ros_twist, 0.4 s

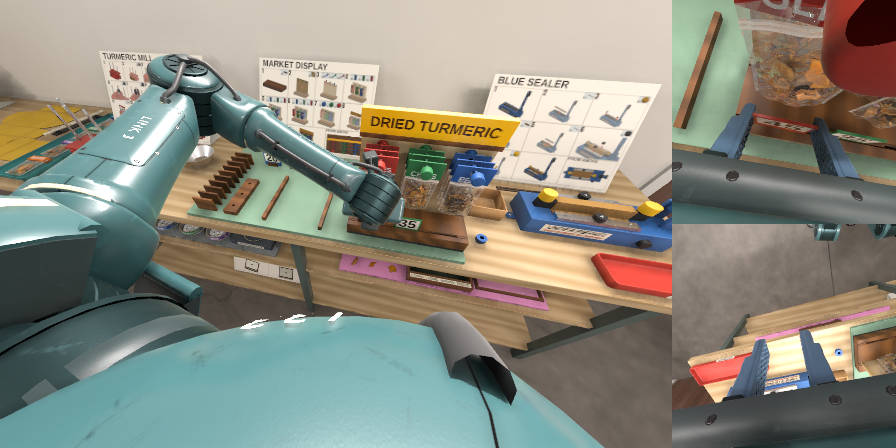R 357 -346 332, 0 0 -100, -18 98 0, 34. L 472 111 95, 63 13 -76, 21 -98 0, 59. Base. Head 25 49. Camera 100 33 477, 59 27 -76, 42 -91 0

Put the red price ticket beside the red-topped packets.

right_twist: {linear: {x: 0.000, y: 0.000, z: 0.000}, angular: {x: 0.00, y: 0.00, z: 0.00}}
right_gripper: {position: 0.034}
left_twist: {linear: {x: 0.007, y: 0.004, z: -0.021}, angular: {x: 0.00, y: 0.00, z: 0.00}}
left_gripper: {position: 0.051}
cmd_vel: {linear: {x: 0.000, y: 0.000}, angular: {z: 0.000}}
head: {pan: 0.00, tilt: 0.00}
